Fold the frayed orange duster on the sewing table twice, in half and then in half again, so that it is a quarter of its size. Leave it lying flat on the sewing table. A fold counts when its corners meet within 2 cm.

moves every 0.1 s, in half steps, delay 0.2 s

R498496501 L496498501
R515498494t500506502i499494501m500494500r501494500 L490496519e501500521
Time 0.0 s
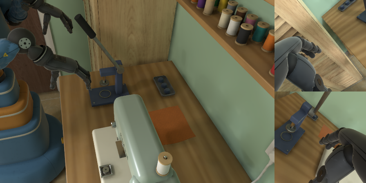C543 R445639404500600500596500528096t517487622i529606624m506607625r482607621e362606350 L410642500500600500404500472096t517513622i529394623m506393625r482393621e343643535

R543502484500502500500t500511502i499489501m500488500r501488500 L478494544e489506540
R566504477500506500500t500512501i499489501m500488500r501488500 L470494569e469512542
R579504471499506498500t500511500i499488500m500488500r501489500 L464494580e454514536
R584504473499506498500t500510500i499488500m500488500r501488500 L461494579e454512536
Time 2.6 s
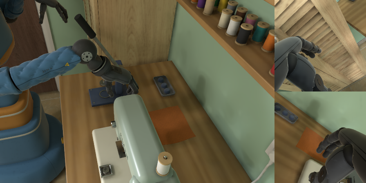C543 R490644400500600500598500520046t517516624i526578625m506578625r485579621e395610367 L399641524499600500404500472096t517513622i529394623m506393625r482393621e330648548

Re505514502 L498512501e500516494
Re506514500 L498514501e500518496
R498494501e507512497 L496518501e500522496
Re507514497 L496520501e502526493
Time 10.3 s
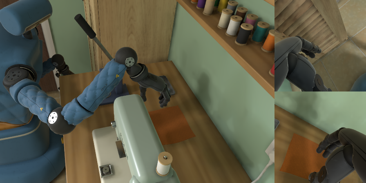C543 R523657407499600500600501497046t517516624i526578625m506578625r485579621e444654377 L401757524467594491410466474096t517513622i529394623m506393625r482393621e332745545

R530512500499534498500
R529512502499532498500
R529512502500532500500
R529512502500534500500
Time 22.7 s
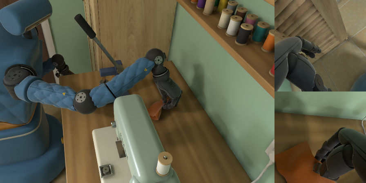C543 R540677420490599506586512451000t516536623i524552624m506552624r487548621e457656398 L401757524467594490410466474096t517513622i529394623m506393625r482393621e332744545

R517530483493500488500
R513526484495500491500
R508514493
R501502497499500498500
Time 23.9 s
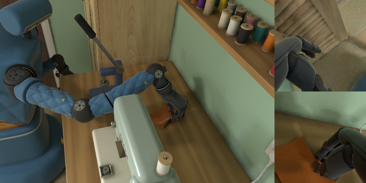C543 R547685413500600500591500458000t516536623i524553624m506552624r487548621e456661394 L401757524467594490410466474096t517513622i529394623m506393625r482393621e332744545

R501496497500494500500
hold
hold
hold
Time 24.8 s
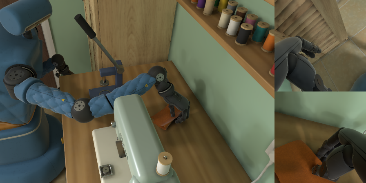C543 R549685412500600500593500463037t516518626i526574628m506570627r485569625e456661394 L401757524467594490410466474096t517513622i529394623m506393625r482393621e332744545

R502480499m500517497r499513497
R500466500i500504499r499508498
R498456501
R496454501500496500500
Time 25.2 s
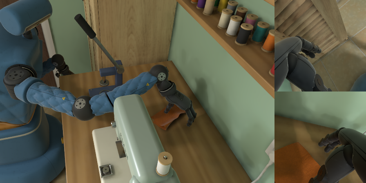C543 R550682411500600500593500464092t516492623i529601625m506600625r483598622e457659396 L401757524467594490410466474096t517513622i529394623m506393625r482393621e332744545

R491456503500488500500
R482462504500478500500
R474468505500470500500
R472472506500468500500
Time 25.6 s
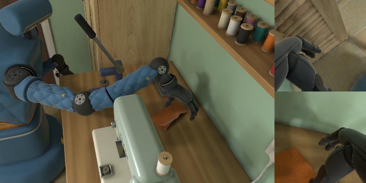C543 R549673412500600500596500472094t516492623i529602625m506602624r483601622e456655396 L401757524467594490410466474096t517513622i529394623m506393625r482393621e332744545

R472474506500466500500
R472474506500466500500
R471476509500466500500
R470480507500466500500
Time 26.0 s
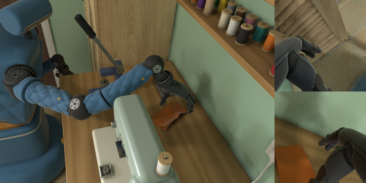C543 R543668413500600500600500498094t516491623i529602625m506602624r483601622e453655391 L401757524467594490410466474096t517513622i529394623m506393625r482393621e332744545

R470484507500468500500
R472486506500468500500
R472486506501466502500
R472486506501468502500e493494492
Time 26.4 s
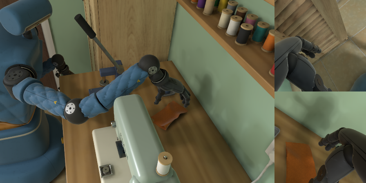C543 R538665414500600499597500523094t516491623i529602625m506602624r483601622e451656387 L401757524467594490410466474096t517513622i529394623m506393625r482393621e332744545

R474486505502474499500
R484490504502484499500
hold
hold
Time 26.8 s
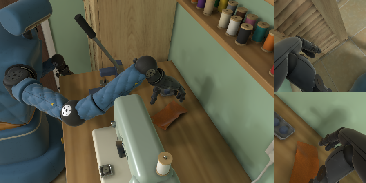C543 R533663415500600500591500542094t516491623i529602625m506602624r483601622e450655385 L401757524467594491410466474096t517513622i529394623m506393625r482393621e332744545

hold
R496500501498514501500t501504500i500497500m500497500r500499500
R497506503499526503500t501509500i499492500m500491500r501493499
R497510503501532504500t500513500i499489500m500488500r501490499
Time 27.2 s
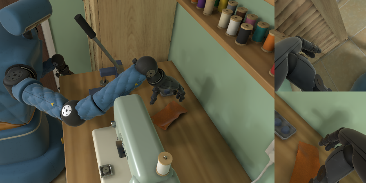C543 R533663415500600500592500538092t516492623i529601625m506601624r483601622e450655384 L401757524467594490410466474096t517513622i529394623m506393625r482393621e332744545

R498512501501534504500t500512500i499490500m500488500r501489500
R496510501501534504500t500506500i499490500m500490500r501489500
R497510503500534504500t500506500i500497500m500495500r500495500
R497510503500532504500i500497500m500496500r500495500
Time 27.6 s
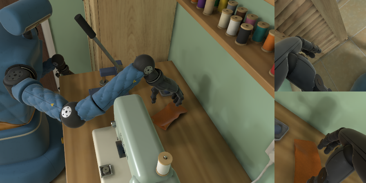C543 R533666415497600502599503514065t517506624i527588625m506587624r484588621e449657384 L401757524467594490410466474096t517513622i529394623m506393625r482393621e332744545

R497510503501532504500t500504500i500500499m500499500r500498500
R496508501501534504500t500512500i500494500m500497500
R497510503499534503500t500501500i500498500m500499500
R497510503499532503500t500498500
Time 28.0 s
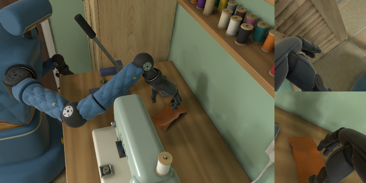C543 R533669415494600503599507488056t517512624i527584625m506584624r484584621e450657385 L401757524467594491410466474096t517513622i529394623m506393625r482393621e332744545

R497510503501532504500m500501500
R497510503501532504500
R496510501500534504500
R496510501500534504500e512494521
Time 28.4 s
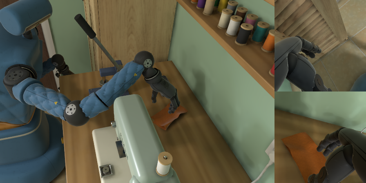C543 R533672416492600506593509464056t517511624i527583625m506584624r484584621e452658388 L401757524467594491410466474096t517513622i529394623m506393625r482393621e332744545

R497510503501532504500
R496508501501532504500
R499512503500532504500
R497516503500528504500
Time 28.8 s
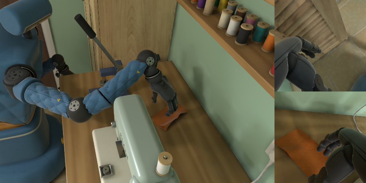C543 R532675416491599508580513442057t517510624i527583625m506584624r484584621e454657391 L401757524467594490410466474096t517513622i529394623m506393625r482393621e332744545

R496522501501522502500
R496530501500512500500
R498536501
R498530501
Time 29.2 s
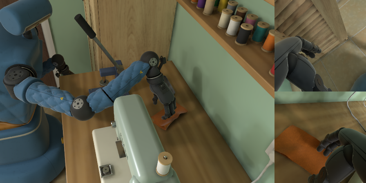C543 R532681417490599510569514429057t517510624i527583625m506584624r484584621e455659393 L401757524467594491410466474096t517513622i529394623m506393625r482393621e332744545

R496522501
hold
R498504501
R498504501
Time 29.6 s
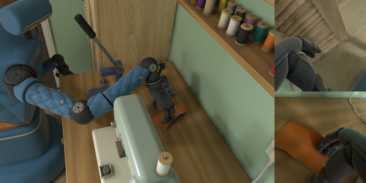C543 R532686417491599510569513429057t517510624i527584625m506584624r484584621e455662392 L401757524467594490410466474096t517513622i529394623m506393625r482393621e332744545

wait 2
R497504497501492502500
R499504492501486502500i500501500m500500501
R500502487501482504500
R499502485501480502500
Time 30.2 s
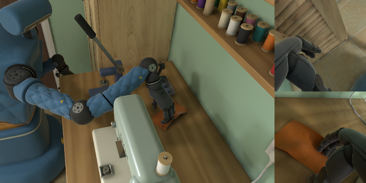C543 R532686416491599509572513432056t517510624i527582625m506583624r484584621e454662391 L401758524467594490410466474096t517513622i529394623m506393625r482393621e332744545

R499504485501480502500i500503500m500503501
R501504485501480502500
R501502485501482502500i500503500m500504501
R501504487501486502500i500503500
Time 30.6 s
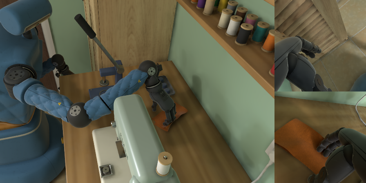C543 R533686413489599508581513443055t517510624i527582625m506581625r484584621e452663388 L401757524467594490410466474096t517513622i529394623m506393625r482393621e332744545

R499504492501492502500m500505500
Ri500503500
hold
Rm500504501
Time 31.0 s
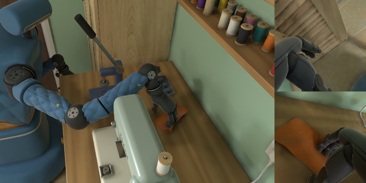C543 R533686411489599507585513450056t517510624i527583625m506583624r484584621e452663387 L401757524467594490410466474096t517513622i529394623m506393625r482393621e332744545

R497500499
R497488499e505488507
R498474501
R500460506i500499500m500501500
R504456516500500500500i500498500m500498499
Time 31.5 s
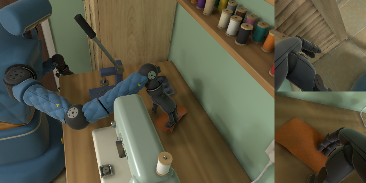C543 R534685411488599507585514450059t517510624i527586625m506586625r484584621e452661387 L401758524467594491410466473096t517513622i529394623m506393625r482393621e332745545

R510462526500502500500m500497499
R512470532500504500500
R506482521
hold
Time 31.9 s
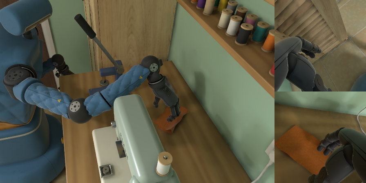C543 R535677415488599508585515449058t517510624i527584625m506585624r484584621e455657394 L401757524467594490410466474096t517513622i529394623m506393625r482393621e332745545

R498496501
hold
hold
R499500481497500497500t500502500i500497500m500497500r500497500
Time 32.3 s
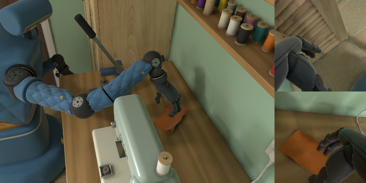C543 R536676416488599508584514448057t517510624i527584625m506584624r484584621e456656395 L401757524467594491410466474096t517513622i529394623m506393625r482393621e332745545

R504502460495500493500t500504500i500495500m500495500r500495500
R506504449494500489500t500501500i500499500m500500501
R506502447494500489500t500511499i500495500m500498500
R506504447495500491500t500501500i500498500m500498500
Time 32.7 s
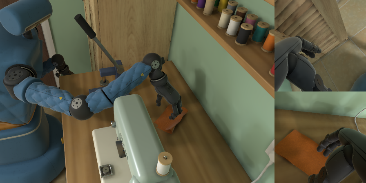C543 R537677411491599505585510448052t517512624i527581625m506581624r484581621e454658391 L401757524467594491410466474096t517513622i529394623m506393625r482393621e332745545

R505506449495500491500t500507500i500495500m500496500
R504508458495500491500t500497500i500501500m500499500
R502512471i500501500
R500520487499500496500
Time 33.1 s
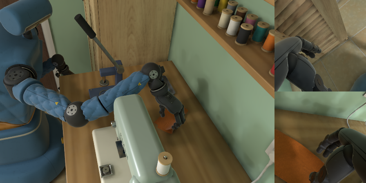C543 R539678399498600501585502448044t517518624i526577625m506579625r485579621e450660385 L401757524467594490410466474096t517513622i529394623m506393625r482393621e332745545

R499524496e495508491
R497524499
R496522501
R497514503
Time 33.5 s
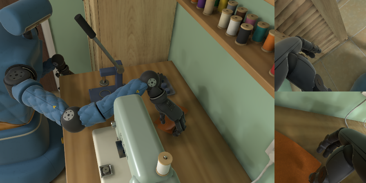C543 R540684396500600500585500448048t517515623i526579625m506579625r485579621e448662382 L401758524467594490410466474096t517513622i529394623m506393625r482393621e332745545

hold
hold
hold
hold
Rt500505500i499495500m500494500r500494500
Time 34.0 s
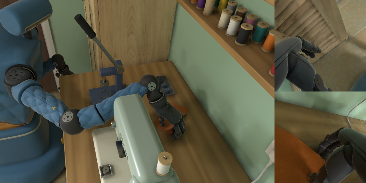C543 R540687396500600500585500448048t517515623i526579625m506579625r485579621e448663381 L401757524467594490410466474096t517513622i529394623m506393625r482393621e332745545

Rt500511500i499489500m500489500r501489500
Rt500512500i499488500m500488500r501488500
Rt500510500i499488500m500488500r501488500
Rt500509500i499488500m500488500r501488500
Rt500509500i499495500m500495500r500495500
